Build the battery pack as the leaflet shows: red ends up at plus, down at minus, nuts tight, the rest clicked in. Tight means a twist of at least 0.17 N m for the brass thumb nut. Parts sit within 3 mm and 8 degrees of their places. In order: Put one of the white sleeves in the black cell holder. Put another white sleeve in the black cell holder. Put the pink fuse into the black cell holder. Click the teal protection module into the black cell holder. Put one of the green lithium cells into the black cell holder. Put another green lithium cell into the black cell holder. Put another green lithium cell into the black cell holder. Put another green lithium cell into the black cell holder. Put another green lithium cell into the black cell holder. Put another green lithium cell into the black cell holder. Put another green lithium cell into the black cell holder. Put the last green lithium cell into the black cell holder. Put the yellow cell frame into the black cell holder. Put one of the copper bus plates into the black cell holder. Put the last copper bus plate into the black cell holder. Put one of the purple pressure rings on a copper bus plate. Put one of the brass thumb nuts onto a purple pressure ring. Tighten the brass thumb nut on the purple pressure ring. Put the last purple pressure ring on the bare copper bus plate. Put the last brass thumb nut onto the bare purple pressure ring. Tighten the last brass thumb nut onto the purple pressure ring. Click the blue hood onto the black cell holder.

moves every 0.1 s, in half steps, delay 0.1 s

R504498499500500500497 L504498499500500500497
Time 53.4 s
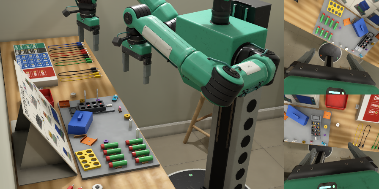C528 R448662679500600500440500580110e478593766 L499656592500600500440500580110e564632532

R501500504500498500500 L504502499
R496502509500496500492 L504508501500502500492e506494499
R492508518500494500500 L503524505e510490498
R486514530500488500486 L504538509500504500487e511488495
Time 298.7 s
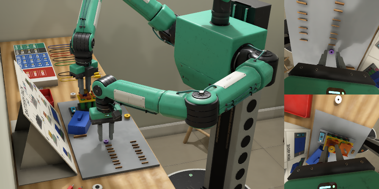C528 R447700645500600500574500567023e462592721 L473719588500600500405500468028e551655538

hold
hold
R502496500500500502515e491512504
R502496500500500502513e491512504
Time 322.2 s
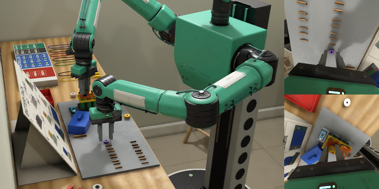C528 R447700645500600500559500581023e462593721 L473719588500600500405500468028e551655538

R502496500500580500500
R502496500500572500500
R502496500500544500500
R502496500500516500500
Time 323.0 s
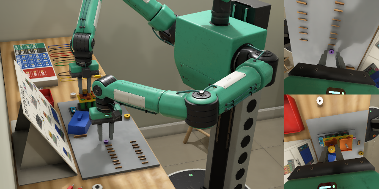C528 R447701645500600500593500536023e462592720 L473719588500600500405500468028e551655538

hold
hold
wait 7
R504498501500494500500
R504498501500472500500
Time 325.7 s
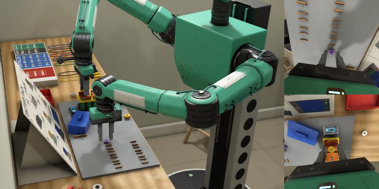C528 R447700645500600501451500587036e454606729 L473719588500600500405500468028e551655538

R504498499500438500500
R502498500498438500500
R502498501500438500500
R502498501500438502500
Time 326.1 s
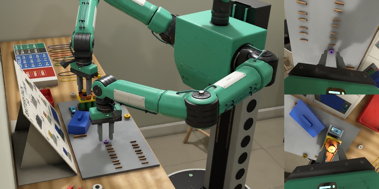C528 R447700645500600500417500556036e453609731 L473719588500600500405500468028e551655538

R502498500500438502500
R504498499500438500500
R504498501500438500500
R502498501500436500500
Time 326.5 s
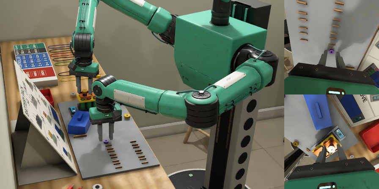C528 R447701645500600500401500513036e452611732 L473719588500600500405500468028e551655538

R502498500500438500500
R502498500500444500500
R504498499500466500500
R504498499500488500500
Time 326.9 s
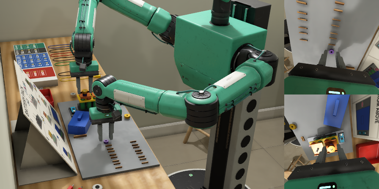C528 R447701645500600500405500469036e451613733 L473719588500600500405500468028e551655538

hold
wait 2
R502498501
hold
hold
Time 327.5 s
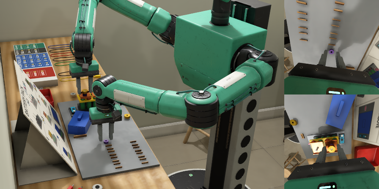C528 R447701645500600500407500464036e451614733 L473719588500600500405500468028e551655538

R502498500500500500496
hold
R504498499500500502496
hold
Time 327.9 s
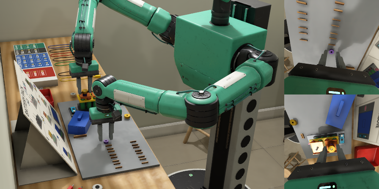C528 R447701645500600500407500464028e451614733 L473719588500600500405500468028e551655538

R504496499500500500496
hold
R502498501500500500496
hold
R502498501500500500496
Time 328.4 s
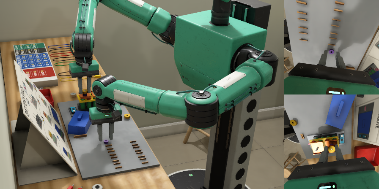C528 R447700645500600500407500464023e451614733 L473719588500600500405500468028e551655538

hold
hold
hold
hold
hold
R502498500
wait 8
R502498500500508500500
R502498500500536500500
R502498500500566500500
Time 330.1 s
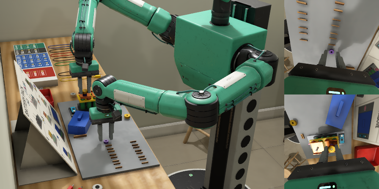C528 R447700645500600500406500466023e451613733 L473719588500600500405500468028e551655538

R504498499500578500500
R504498499500580500500
R504498499500580500500
R504498499500580500500
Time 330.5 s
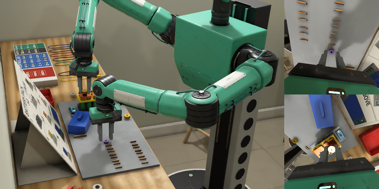C528 R447700645500600500402500518023e453610731 L473719588500600500405500468028e551655538

R504498499500580500500
R504498499500580500500
R502498501500582500500
R502498501500580500500
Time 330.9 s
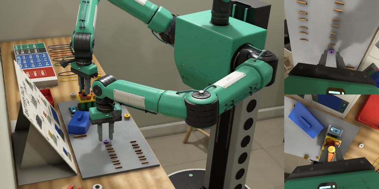C528 R447700645500600500429500570023e455605729 L473719588500600500405500468028e551655538

R502498501500580500500
R504498499500580500500
R504498499500580500500
R504498499500582500500
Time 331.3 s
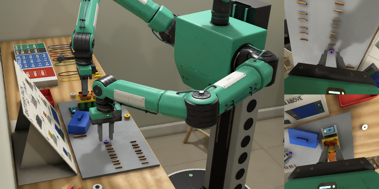C528 R447701645500600500481500598023e457600726 L473719588500600500405500468028e551655538

R502498500500582500500
R502498501500580500500
R502498501500580500500
R502498501502580500500
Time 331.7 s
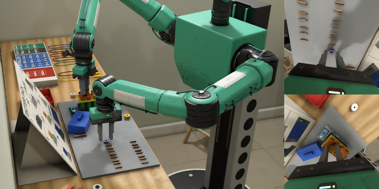C528 R447701645500600500540500592023e461594722 L473719588500600500405500468028e551655538

R502498500502580500500
R502498500500580500500
R502498500500574500500
R502498500500544500500
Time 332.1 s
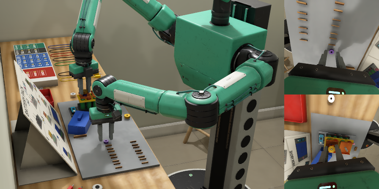C528 R447701645501600500584500554023e462592721 L473719588500600500405500468028e551655538

hold
hold
R502498500500500500515
R502498500500500500513
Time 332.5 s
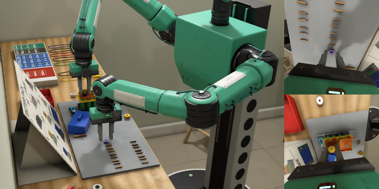C528 R447701645501600500593499536023e462592720 L473719588500600500405500468028e551655538

hold
hold
hold
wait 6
R502498501500494500500
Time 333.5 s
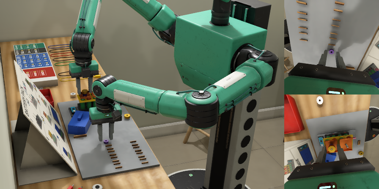C528 R447701645501600500593499536036e462592721 L473719588500600500405500468028e551655538

R504498501500472500500
R504498501500450500500
R502498500500438500500
R502498500500438500500
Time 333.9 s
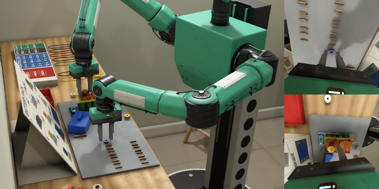C528 R447700645501600500581499558036e461594722 L473719588500600500405500468028e551655538

R502498500500438500500
R502498500500438500500
R502498501500438500500
R504498501500438500500
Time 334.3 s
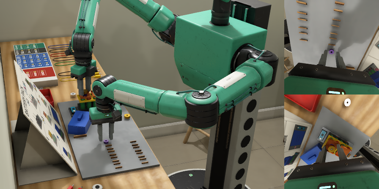C528 R447701645501600500546499589036e458598725 L473719588500600500405500468028e551655538

R504498499500438500500
R502498500500438500500
R502500501500438500500
R502498500500438500500
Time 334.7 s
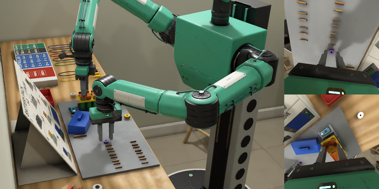C528 R447701645501600501502499600036e456602727 L473719588500600500405500468028e551655538

R502498500500438500500
R502498500500438500500
R502498500500436500500
R502498500500436500500
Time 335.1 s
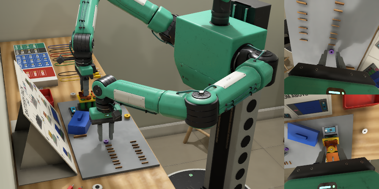C528 R447701645501600501457499590036e454606729 L473719588500600500405500468028e551655538

R504498499500438500500
R504498499500438500500
R502498501498438500500
R502498501500438500500
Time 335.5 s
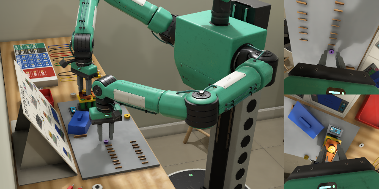C528 R447701645500600501421500561036e453608730 L473719588500600500405500468028e551655538

R502498501500438502500
R502498500500436502500
R504498499500438500500
R504498499500438500500
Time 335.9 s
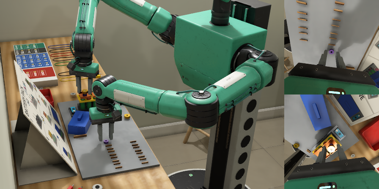C528 R447701645499600501402499519036e452611731 L473719588500600500405500468028e551655538

R502498501500436500500
R502498501500436500500
R502498500500444500500
R504498499500468500500
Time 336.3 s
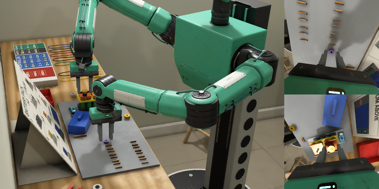C528 R447701645500600500404500473036e451613733 L473719588500600500405500468028e551655538

R504498499500488500500
hold
hold
hold
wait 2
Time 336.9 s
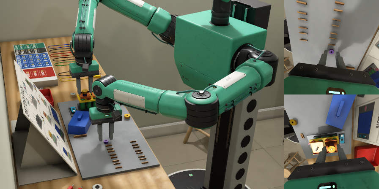C528 R447701645500600500407500464036e451614733 L473719588500600500405500468028e551655538

R502496500500500500496
hold
R504498499500500502496
hold
R502498500500500500496
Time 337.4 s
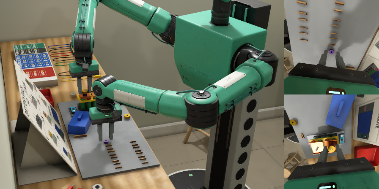C528 R447701645499600500407500464028e451613733 L473719588500600500405500468028e551655538

hold
R502498501500500500496
hold
hold
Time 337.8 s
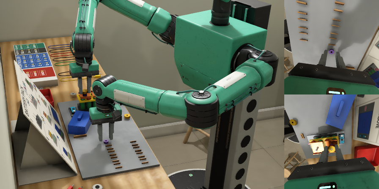C528 R447701645500600500407500463023e451614733 L473719588500600500405500468028e551655538

hold
R502498500500500500496
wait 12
R502498500500508500500
R502498500500538500500
R504498499500566500500
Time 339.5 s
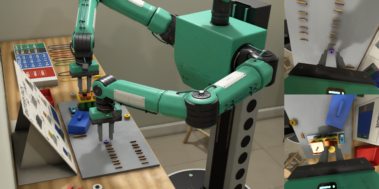C528 R447701645500600500406500465023e451613732 L473719588500600500405500468028e551655538

R504498499500578500500
R502498500500580500500
R502498501500580500500
R502498501500580500500
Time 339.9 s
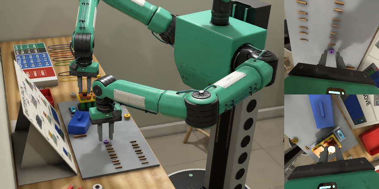C528 R447701645500600500402500518023e453610731 L473719588500600500405500468028e551655538

R502498501500580500500
R504498499500582500500
R504498499500582500500
R504498499500580500500
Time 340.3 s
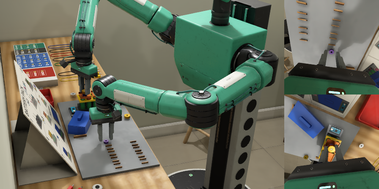C528 R447701645500600500429500570023e455605729 L473719588500600500405500468028e551655538

R504498499500580500500
R504498501500580500500
R504498501500580500500
R502498501500580500500
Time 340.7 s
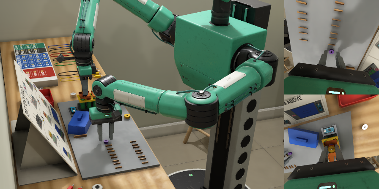C528 R447701645500600500481500598023e457600726 L473719588500600500405500468028e551655538

R502498500500580500500
R502498500502580500500
R502498500502582500500
R502498500500580500500
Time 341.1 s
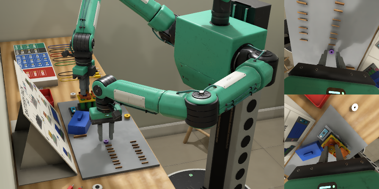C528 R447701645501600500539500592023e460595722 L473719588500600500405500468028e551655538

R502498500500580502500
R502498500500582502500
R502498500500574500500
R502498500500544500500
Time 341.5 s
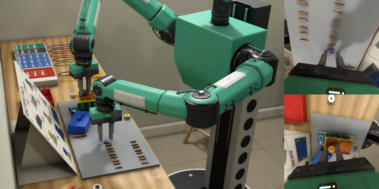C528 R447701645501600500585500553023e462592720 L473719588500600500405500468028e551655538

hold
hold
R502498500500500500514
R502498500500500500513
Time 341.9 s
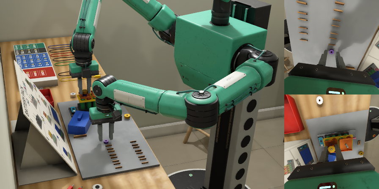C528 R447701645501600500593500536023e462592720 L473719588500600500405500468028e551655538

hold
hold
hold
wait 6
R502498501500494500500
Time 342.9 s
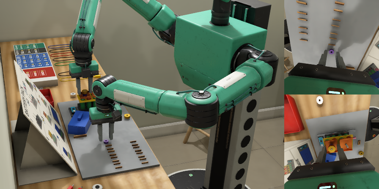C528 R447701645501600500593499536036e462592720 L473719588500600500405500468028e551655538

R504498501500472500500
R504498501500450500500
R502498500500440500500
R502498500500436500500
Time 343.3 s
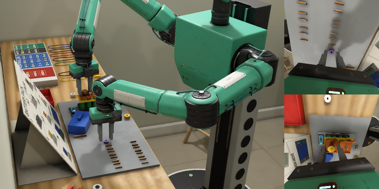C528 R447701645501600500581499558036e461594722 L473719588500600500405500468028e551655538

R502498500500436500500
R502498501500438500500
R502498501500438500500
R504498499500438500500
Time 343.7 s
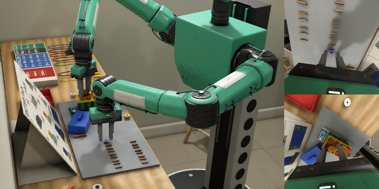C528 R447701645501600500546499589036e458599725 L473719588500600500405500468028e551655538

R502498500500438500500
R502498500500438500500
R502500501500438500500
R504498501500438500500
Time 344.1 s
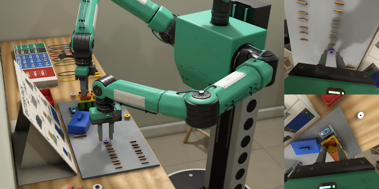C528 R447701645501600501502499600036e456602727 L473719588500600500405500468028e551655538

R502498501500438500500
R502498500500436500500
R502498500500438500500
R504498499500438500500
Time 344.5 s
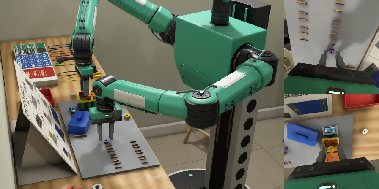C528 R447701645501600501456499590036e454606729 L473719588500600500405500468028e551655538

R504498499500438500500
R502498500500438500500
R502498500500438500500
R504498501500438500500
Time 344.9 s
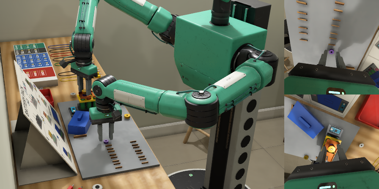C528 R447701645500600501421500561036e453608730 L473719588500600500405500468028e551655538

R504498501500438500500
R502498500499438502500
R502498500499438502500
R502498500500438500500
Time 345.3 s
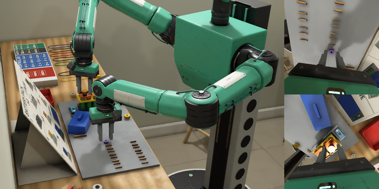C528 R447701645499600500402499519036e452611731 L473719588500600500405500468028e551655538

R502498500502438500500
R502498500500438500500
R502498500500442500500
R504498499500466500500
